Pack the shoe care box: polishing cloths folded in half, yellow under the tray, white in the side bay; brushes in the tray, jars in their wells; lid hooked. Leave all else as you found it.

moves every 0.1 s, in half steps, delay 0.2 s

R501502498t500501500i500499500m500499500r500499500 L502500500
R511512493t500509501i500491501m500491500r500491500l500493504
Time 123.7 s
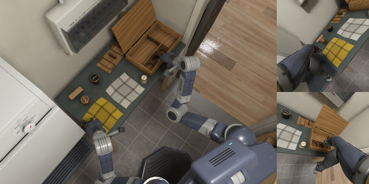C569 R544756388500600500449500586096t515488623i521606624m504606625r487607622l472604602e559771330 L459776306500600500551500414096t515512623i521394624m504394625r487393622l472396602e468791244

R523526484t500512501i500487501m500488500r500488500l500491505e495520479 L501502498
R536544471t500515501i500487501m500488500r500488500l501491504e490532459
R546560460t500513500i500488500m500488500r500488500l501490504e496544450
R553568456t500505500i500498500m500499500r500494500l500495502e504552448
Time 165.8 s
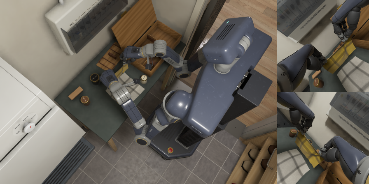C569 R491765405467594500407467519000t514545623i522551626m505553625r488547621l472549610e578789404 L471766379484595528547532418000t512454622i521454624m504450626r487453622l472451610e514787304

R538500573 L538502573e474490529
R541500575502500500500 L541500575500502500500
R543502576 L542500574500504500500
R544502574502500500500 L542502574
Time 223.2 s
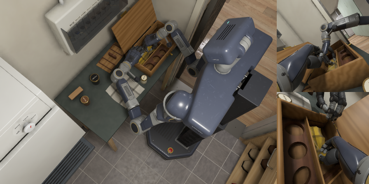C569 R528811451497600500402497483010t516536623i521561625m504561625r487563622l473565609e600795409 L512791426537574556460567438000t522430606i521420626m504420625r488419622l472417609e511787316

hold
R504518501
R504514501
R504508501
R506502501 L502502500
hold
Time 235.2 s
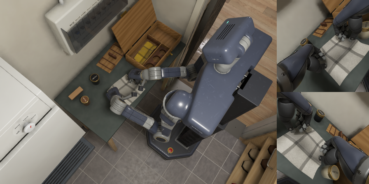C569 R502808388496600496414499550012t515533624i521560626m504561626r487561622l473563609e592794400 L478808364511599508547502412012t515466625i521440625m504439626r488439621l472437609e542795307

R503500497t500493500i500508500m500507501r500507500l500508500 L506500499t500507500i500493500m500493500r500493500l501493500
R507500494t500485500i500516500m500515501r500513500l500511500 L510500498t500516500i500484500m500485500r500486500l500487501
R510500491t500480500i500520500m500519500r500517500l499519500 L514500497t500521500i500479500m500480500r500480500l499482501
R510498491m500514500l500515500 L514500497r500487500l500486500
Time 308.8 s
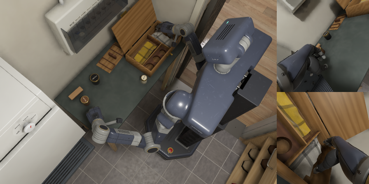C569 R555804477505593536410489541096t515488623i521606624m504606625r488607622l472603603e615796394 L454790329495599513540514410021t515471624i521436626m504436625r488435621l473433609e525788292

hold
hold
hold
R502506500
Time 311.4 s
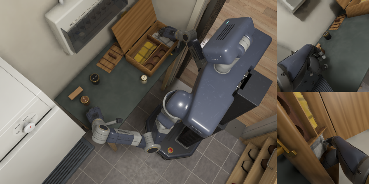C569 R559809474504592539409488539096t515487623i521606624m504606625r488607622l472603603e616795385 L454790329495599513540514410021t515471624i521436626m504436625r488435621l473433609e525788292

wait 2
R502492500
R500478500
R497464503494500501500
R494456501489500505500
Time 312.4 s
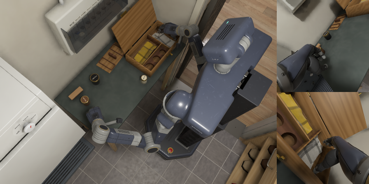C569 R557798474500595531409487540096t516487623i521606624m504606625r488607622l472603603e614797398 L454790329495599513540514410021t515471624i521436626m504436625r488435621l473433609e525788292

R481478490489500505500
R487486491493500504500
R494494493
hold
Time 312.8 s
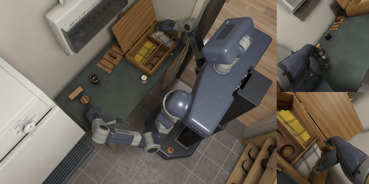C569 R552793471497597523409488540096t515487623i521606624m504606625r488607622l472603603e612797406 L454790329495599513540514410021t515471624i521436626m504436625r488435621l473433609e525788292

hold
hold
R500502500t500508501i500492501m500492500r500492500l500493504 L512498518t500495500i500506500m500504501r500504500l500505500
R498500499498498500500t500512501i500488501m500488500r500488500l500490505 L528496539500502500500
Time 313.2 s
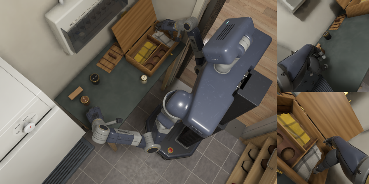C569 R551792470496598521409488540096t515487623i521606624m504606625r488607622l472603603e612797407 L454790329495599513540514410021t515471624i521436626m504436625r488435621l473433609e525788292

R495498497496496501500t500513501i500487501m500488500r500489499l500490505 L541494560t500495500i500506500m500505500r500504500l500505500e517510519
R495496495496494501500t500513500i500488500m500488500r500489500l500489503 L547492575500502500500t500499500i500502500m500501500r500504500l500503500
R493496496496494501500t500513500i500488500m500488500r500488500l500489501 L550492580500502500500t501493498i500505498m500503499
R493496496496496499500t500512500i500489500m500488500r500488500l500487500 L553494582t500498500i500501500m500502500
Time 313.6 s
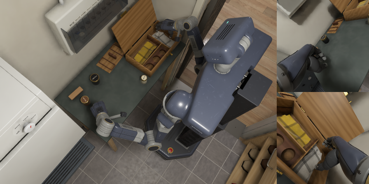C569 R550791470495598519409488539077t515501624i521592626m504593625r488594622l472592608e612796408 L460788339495599512540514409010t515466624i521442626m504440625r488440621l472439609e527790295

R492498494496496499500t500512500i500488500m500488500r500488500l500489500 L553494582500504500500t500496499i500502499m500502499
R492500494496494501500t500510500i500488500m500488500r500488500l500488500 L550496580t501492498i500504499m500502499
R492500492496494501500t500509500i500487500m500488500r500488500l500488500 L550498580t500501500i500498500m500501500
R492500492496494499500t500509500i500487500m500488500r500488500l500488500 L551500582t499504501m500500501
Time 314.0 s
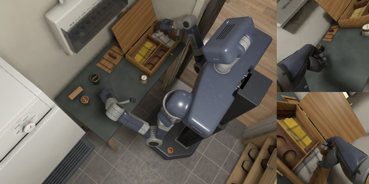C569 R548790469495599516407489536045t515516624i521576626m504577625r488578622l472575609e611796412 L471787357495599512538513408003t515462623i521445625m504443625r488442621l472440609e530792301

R490502494496494499500t500510500i500487500m500488500r500488500l500495500 L551500582498500500500i500497501e491500513
R490502494496494499500t500510500i500494500m500494500r500492500l500495500 L548500581498500499500
R490500492495494497500t500510500i500495500m500494500r500494500 L548500581498502499500
R490500492497494497500t501502499i500496499m500498499 L548502581498502499500
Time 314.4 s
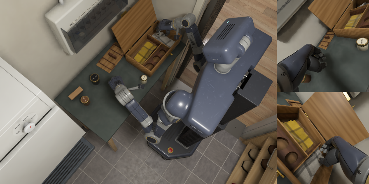C569 R546790467495599513406491532018t515528624i521560626m504562626r488562622l472563609e610796414 L482786375495599511537512408006t515463624i521443625m504443625r488442621l472440609e530793306

R490500492497496497500t501508497i500493498m500495499e502496518 L548502581498500499500
R489502490496496499500t500502499i500499499m500499499 L546502581498500499500
R487502491496494499500t500509498i500497499m500498499 L547500583
R485502487495494497500t501514496i499494498m500497499 L545502584498500499500
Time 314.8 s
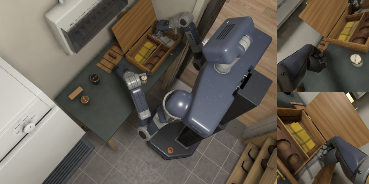C569 R544790465497599510404494528004t516537623i521554624m504557625r488558622l472560609e609795418 L492786392497600508537509408006t515464624i521443625m504443626r488442621l472440609e521791309

R482502486495494495500t502517493i499491496m500496498 L545502584496500499500e442472559
R482502484493492496500t500494502i500504501m500501501 L547506583496500499500e450468567
R479508480493490496500t500492503m500503502 L548514587495500497500e464470574
R474512477493490496500 L546520588495500497500e477472577
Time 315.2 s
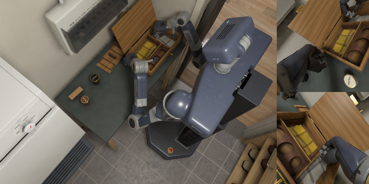C569 R540790463499600506403498524000t515545621i521553624m504554623r488558622l472560609e608794422 L502787411497600505537505407006t515464624i521443625m504443626r488442621l472440609e508786321

R474520476494490493500 L543530576493500496500e488476571
R475530475494492491500 L537542559488500495500
R483548479496494491500 L525560535488500495500
R488562486498496492500 L514572517491500496500
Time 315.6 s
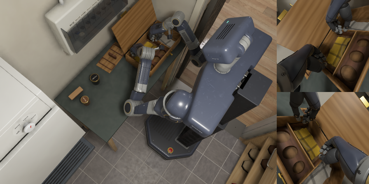C569 R535793458504600500401504516005t515537624i521557625m504557625r488558622l472560609e606793425 L512792428500600498537498407006t515464624i521443625m504443626r488442621l472440609e503779337

R496558493 L505566505495500497500
R499544496 L502548500
R501526498 L500524498500500500500
hold
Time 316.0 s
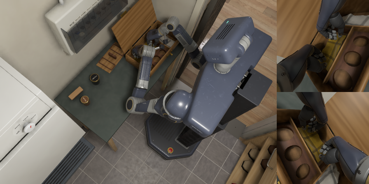C569 R532806456509600499401509514005t515537624i521557625m504557625r488558622l472560609e607795420 L515806432503600492537491407006t515464624i521443625m504443626r488442621l472440609e506781340

hold
hold
R502504500 L502506500
R500510498 L502510500
R500514498 L501512498
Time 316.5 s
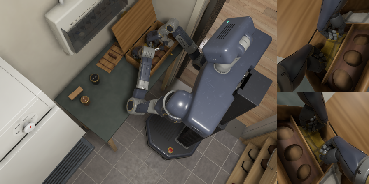C569 R532807456508600499401508514005t515537624i521557625m504557625r488558622l472560609e608795419 L515808432503600492537491408006t515464624i521443625m504443626r488442621l472440609e506781340

R501512498 L501510498
R501512498 L501512498
R502510500 L501512498
R502506500
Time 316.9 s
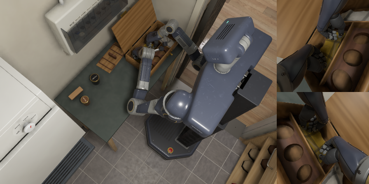C569 R532810456508600499401508514005t515537624i521557625m504557625r488558622l472560609e608795417 L515810432503600492537491408006t515464624i521443625m504443626r488442621l472440609e507782339

hold
hold
R498504500 L499504502
R497504503i500501500 L495504505m500499500
R493502506i500501501 L489504507i500499500
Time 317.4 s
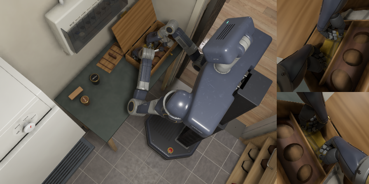C569 R532810456508600499401508514005t515537624i521557625m504557625r488558622l472560609e608795417 L514810432503600492537491407006t515464624i521443625m504443625r488442621l472440609e507782339

R489502507i500502501 L488502509
R489502507m500502500 L486502510
R491504506m500502501 L488502509i500498501m500498501
R493502506i500503501 L491502506
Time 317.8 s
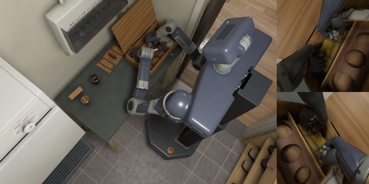C569 R531810457508600499401508514004t515537624i521556625m504557625r488558622l472560609e608795419 L513810434503600492537491407005t515464624i521444625m504444625r488442621l472440609e507781340

R497502503 L495502503i500498501m500498501
Ri501503501
hold
Li500498500
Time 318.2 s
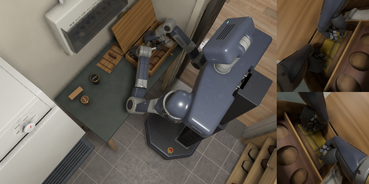C569 R529810458508600499401508514005t515537624i521557626m504558625r488558622l472560609e607794421 L511810435503600492537491408006t515464624i521443625m504443625r488442621l473441609e506781341

hold
R500502498 L498502500i500497500
R500494498 L500494500e492492502
R502486500i500502500 L500486500
R502482500i499500500m500500499 L500480500t501498500i500501500m500501500r500505500l499504500
R501482498i499498499m500499499 L500480500t501493498i500504499m500503499
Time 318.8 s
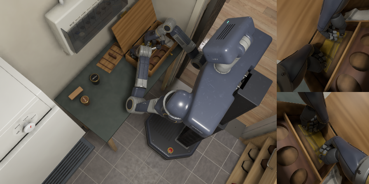C569 R529809458508600499401508514007t515537624i522559626m504558626r488558622l472560609e607794421 L511809435503600492537491408008t515464624i521441625m504442626r488442621l473441609e505780341

R501488498 L502486500t501490497i500506498m500504498
Lt500502501i500501500m500499500r500496500l500496500
Lm500498501
Li500498501
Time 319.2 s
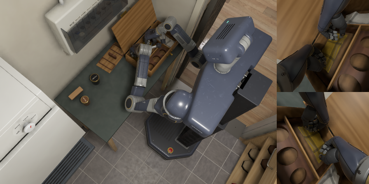C569 R529806458508600499401508514005t515537624i521557625m504557625r488558622l472560609e606793423 L511806436503600492537491408000t516458623i521444624m504444624r488446621l472443609e504779343

Rt500494500i500505500m500505500r500505500l500505500 Lt500507500i500495500m500496500r500494500l499496500
R503502497501500504500t500490500i500510500m500510500r500509500l500508500 L503502495504500501500t500511500i500490500m500490500r500490500l500490500
R507502496502500510500r500508500l500508500 L506502492509500504500r500490500l500489500
R509500494501500512500l500505500 L508502492512500505500r500491501l500490500
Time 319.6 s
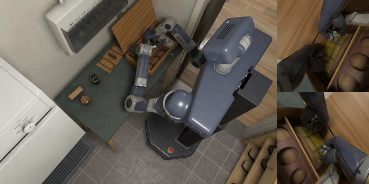C569 R529806458507600499401507514015t515532624i521562625m504562625r488563622l472565609e606794422 L511806435503600493537493408015t515468624i521438625m504438625r488439621l472437609e505779342

R509500494501500512500 L508502492512500505500r500494501l500497500
R509502494501500512500 L510504489511500503500r500499500
R507502494503500512500 L510502489511500503500r500501500l500502500
R505502497502500508500 Lr500502500
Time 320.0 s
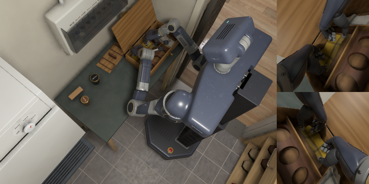C569 R531806457498600500401498514025t515527624i521567625m504567625r488567622l472570609e609795416 L512806434499600502538502407026t515473624i521433625m504433625r488430622l473429609e508783336

hold
hold
hold
R501504498 L503506497
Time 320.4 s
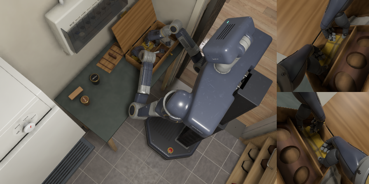C569 R531806457495600501401495514025t515527624i521567625m504567625r488567622l472570609e610796413 L513806433498600505538505407026t515474624i521433625m504433625r488432622l473430609e509784335

R503508497 L507508496
R503514497 L509512496
R504516499 L507516496
R502516500 L503518497
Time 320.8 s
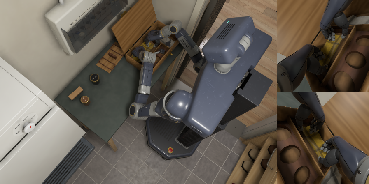C569 R531808457495600501401495514025t515527624i521567625m504567625r488567622l472570609e611796412 L514808433498600505537505407026t515474624i521433625m504433625r488432622l473430609e510785334

R501516498 L501516498
R501512498 L502512500
R502508500 L502508500
R500506500
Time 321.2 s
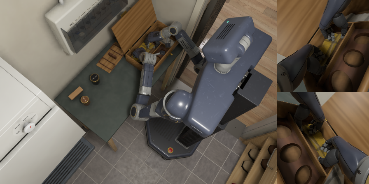C569 R531811457495600501401495514025t515527624i521567625m504567625r488567622l472570609e611796411 L514811433498600505537505407026t515474624i521433625m504433625r488432622l473430609e511786333

hold
Rt500499500
Rt499499501 L500506498
Rt500503500i500497500m500496500r500495500l500496500 Lt500496500i500503500m500505500r500504500l500504500
Ri500496500r500494500l500495500 Li500504500r500505500l500505500
Rt500504500m500496500r500494500l500495500 Lt500495500i500504500m500506500r500505500l500505500
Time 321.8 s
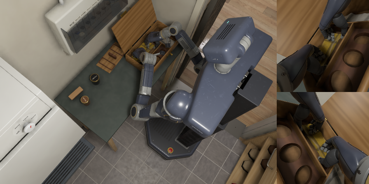C569 R531811457495600501401495514025t515527624i521567625m504567625r488567622l472570609e611796411 L514811433498600505537505407025t515473624i521433625m504433625r488432622l473430609e511786333

Rt500504500i500496500m500495500r500494500l500494500 Lt500495500i500504500m500506500r500505500l500505500
Rt500505500i500496500r500494500l500494500 Lt500494500i500504500m500506500r500505500l500505500
Rt500506500i500496500m500495500r500494499l500494500 Lt500494499i500504500m500506499r500505500l500505500
Rt500506500i500496500m500495500r500494499l500494500 Lt500493499i500504500m500506499r500505500l500505500
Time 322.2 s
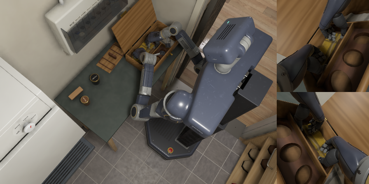C569 R532810457495600501401495514018t515528625i521562625m504561625r487559622l472562609e611796411 L515810433498600505537505407016t515471625i521439625m504441626r488439622l473437609e511786333

Rt500507499i500496500m500495500r500494500l500494500 Lt500493500i500504500m500505500r500505500l500505500
Rt500508499i500496500m500495500l500494500 Lt500495500i500505500m500504500r500506500l500505500
R500508498t500507499i500495500m500495500r500495500l501494500 Lt500494500i500505500m500505500r500506500l500505500
Rt500506500i500495500m500495500 Lt500492499i500505500m500505500r500506500l500505500
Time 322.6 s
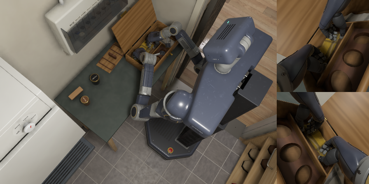C569 R532810457495600501401495514010t515532625i521558625m504556625r487552622l472555609e611796411 L515811433498600505537505407006t515466625i521443625m504447625r488445622l473443609e511786333

Rt500505500i500495500m500495500 Li500505499m500504500l500505500
Rt500506500i500495500m500495500 Lt500491499i500506499
Rt500507500i500494499 L500508500t500492498i500503499
Rt500508498 Lt501483494i499508497m501505497
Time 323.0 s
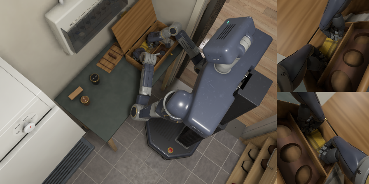C569 R531810457495600501401494514000t515537625i521552626m504550626r487547622l473549610e611796410 L514810433498600505537505407000t515463626i521448626m504451626r488452622l472450609e511786333

Rt501518494i499491497m501494497 Lt502474490i498513495m501508496
Rt502526489i498486494m501491495 Lt503470488i498513495m501508496
Rt502529488i498485494
hold
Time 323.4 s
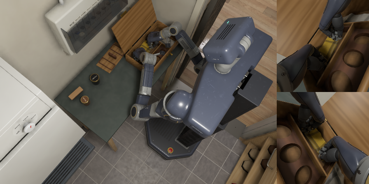C569 R531810457494600501401494514000t515537626i521551626m504549626r487547622l473549609e611796410 L515810433498600505537505407000t515463626i521450625m504452626r488452622l473451609e511786333

hold
hold
hold
hold
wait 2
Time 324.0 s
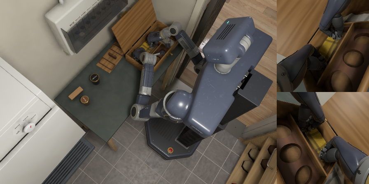C569 R531810457494600501401494514000t514539625i517551625m503548625r487547622l473549609e611796410 L514810433498600505537505407000t515463626i518450625m505452626r488452622l473451609e511786333

hold
hold
hold
hold
hold
